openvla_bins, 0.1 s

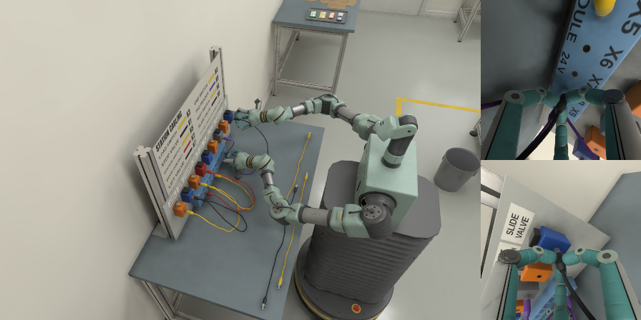R -24 -211 1705, -88 3 47, 35 70 62, 10, tips 0 -16 132, 10 5 130, -11 6 130. L -77 -4 1677, -80 -9 59, -60 5 -80, 11, tips 0 16 132, 9 -6 130, -11 -5 131. Base. Camera 1299, -3 -66 -75

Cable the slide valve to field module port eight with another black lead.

127 128 128 128 128 128 0 128 128 128 128 128 128 128 128 128 128 128 128 128 128 128 0 128 128 128 128 128 128 128 128 128 128 128 128
